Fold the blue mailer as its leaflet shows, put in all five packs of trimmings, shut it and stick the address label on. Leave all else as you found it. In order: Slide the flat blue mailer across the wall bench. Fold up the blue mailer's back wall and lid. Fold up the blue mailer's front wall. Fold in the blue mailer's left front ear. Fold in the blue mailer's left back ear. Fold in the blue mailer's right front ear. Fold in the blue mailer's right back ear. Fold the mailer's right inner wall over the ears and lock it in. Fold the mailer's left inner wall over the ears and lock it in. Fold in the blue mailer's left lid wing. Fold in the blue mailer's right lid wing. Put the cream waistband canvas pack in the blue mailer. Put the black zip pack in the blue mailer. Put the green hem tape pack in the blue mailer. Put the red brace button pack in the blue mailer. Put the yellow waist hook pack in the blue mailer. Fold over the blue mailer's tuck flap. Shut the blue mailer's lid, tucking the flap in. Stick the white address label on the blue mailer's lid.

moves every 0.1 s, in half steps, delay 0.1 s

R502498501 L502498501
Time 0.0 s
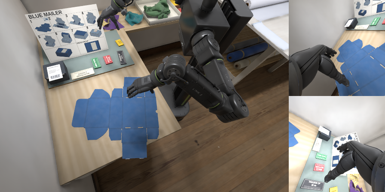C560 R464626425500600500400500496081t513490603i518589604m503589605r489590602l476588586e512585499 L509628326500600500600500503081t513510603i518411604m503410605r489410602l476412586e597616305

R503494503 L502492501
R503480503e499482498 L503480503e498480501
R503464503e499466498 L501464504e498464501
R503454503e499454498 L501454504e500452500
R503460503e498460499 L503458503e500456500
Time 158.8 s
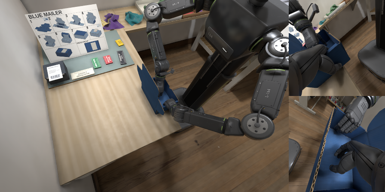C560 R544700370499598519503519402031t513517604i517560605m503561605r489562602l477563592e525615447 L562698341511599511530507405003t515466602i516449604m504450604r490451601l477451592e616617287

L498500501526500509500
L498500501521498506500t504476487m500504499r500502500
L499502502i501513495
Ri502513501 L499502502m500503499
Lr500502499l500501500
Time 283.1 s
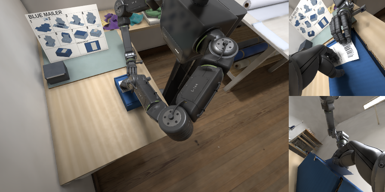C560 R502678379512544411506410457000t513535605i518545605m503543604r490544602l477541592e480628477 L495681361507600493565490425033t513484604i518439605m503439605r490436602l477434592e536605284

Rt500499500m500501500r500501500l500501500
Rt500498500i500502500m500502500r500502500l500502500 Li499494501m500494502
Rt500498500i500502500m500503500r500503500l500503500
R502498499t500497500i500503500m500503500r500504500l500504500 Li499494501m500494502
Rt500490500i500508500m500509501r500508500l499512500 Li499493501
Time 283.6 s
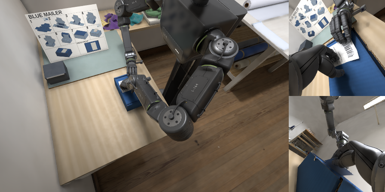C560 R502678379512544411506410457001t513533605i518547605m503545604r490546601l477543592e480628477 L495681361506600493565490425033t513484604i518439605m504438605r490436602l477434592e536605284

Rt500489499i500506500m500507501l500511500 Lm500493502
Rt500490499r500505501
Rt501494499m500502500l501504500 Li499492501
hold
Rt502500499
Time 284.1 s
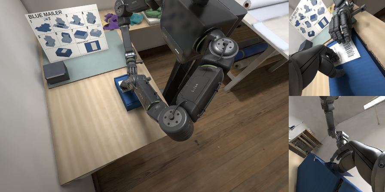C560 R503678379512544411506410457020t511521604i518554605m503553605r490554602l477555592e480628477 L495681360506600493565490425034t513484604i518438605m503437605r490436602l477434592e536605284

Rt502501500 Li500492501m500493503
Rt502502500
Rt502503500 Li500491501
Rt502503500
Rt500503501
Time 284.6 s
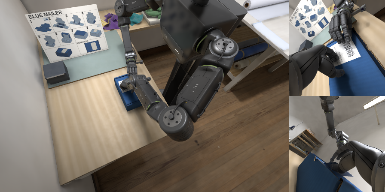C560 R503678379512544411506410457020t513522604i518554605m503554605r490554602l477556592e480628477 L495681360506600492565490425034t513484604i518438605m504437605r490436602l477434592e536605284

hold
hold
Li500491501m499493503
Li500490501
hold
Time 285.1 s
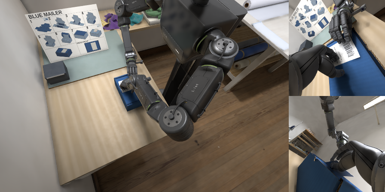C560 R503678379512544411506410457017t513524605i518554605m503554605r490554602l477556592e480628478 L495681360506600492565490425035t513484604i518438605m504437605r490436602l477434592e536605284

R498500499
hold
hold
R498500501 Li500490500
hold
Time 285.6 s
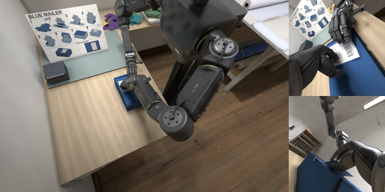C560 R502678379512544411506410457017t513525605i518554605m503554605r490554602l477556592e480628477 L495681360506600492565490424035t513484604i517437605m503436605r490436602l477434592e536605284

hold
hold
R497500511
R494498523
R495498531 Li501492501m500494503
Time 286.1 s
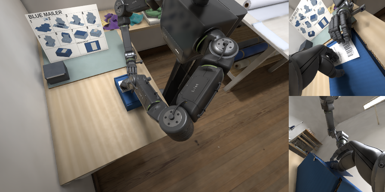C560 R502678380512544411506410457017t513525605i518554605m503554605r490554602l477556592e480627478 L495681360506600492565490424036t513484604i517435605m503436605r490436602l477434592e536605284

R495498533 Li501493501
R495496533
R496494535
R493482548e498464528 Li500493501
R491470561e493446533 Li500494501
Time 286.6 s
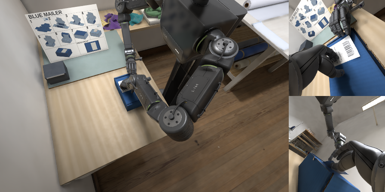C560 R501677387512544411506410457017t513525605i518554605m503554605r490554602l477556592e481624482 L495681360506600492565490425036t513484604i518436605m504437605r490436602l477434592e537605284

R488462570e492434536
R488462572e491432534
R491472553500500500500e494452521
Li500494500
Li501495500
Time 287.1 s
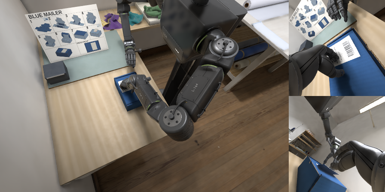C560 R499670400512544411506410456017t513525605i518554605m503554605r490554602l477556592e480612489 L495681360506600492565490425036t513484604i518436606m503437605r490436602l477434592e537605284

hold
hold
hold
Lm499493503
Li500496501
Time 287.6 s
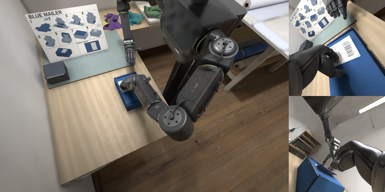C560 R499670401512544411506410457017t513525605i518554605m503554605r490554602l477556592e480611489 L495681360506600492565490425035t513484604i518436605m504437605r490436602l477434592e536605284

hold
hold
hold
Li500497501
hold
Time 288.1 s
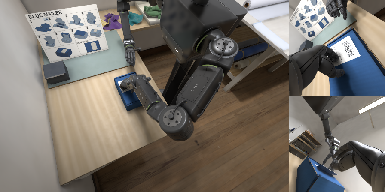C560 R499670401512544411506410457017t513525605i518554605m503554605r490554602l477556592e480611489 L495681360506600492565490425035t513484604i518436605m503437605r490436602l477434592e536605284

hold
hold
hold
Li501497500
Lm500492502
Li501498500
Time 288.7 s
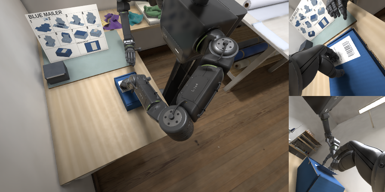C560 R499670401512544411506410457017t513525605i518554605m503554605r490554602l477556592e480611489 L495681360506600492565490425035t513484604i517436606m503437605r490436602l477434592e536605284

L505504496
L504486499
L494482508500500500500
L480484523506500505500i500501500
L471488536511500509500i499502500m500504499
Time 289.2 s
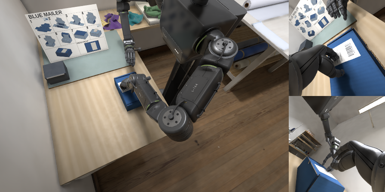C560 R498670401512544411506410456017t513525605i518554605m503554605r490554602l477556592e480611489 L495679360507599492565489425039t513484604i518434606m503431607r490436602l477434592e536604284

L468494541512500511500m500506498
L476504530509500508500m500506498
L487516519506500505500i500501500
L495524506
L500526500
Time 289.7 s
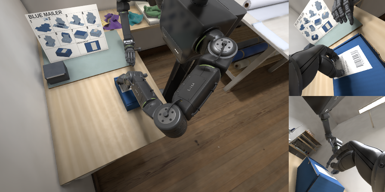C560 R499670401512544411506410456017t513525605i518554605m503554605r490554602l477556592e480611489 L489679367502600498565497424036t513484604i517436606m503436605r490436602l477434592e533608287

L504520499
L504512499
L503500497
L506484498
L525478507e501490496
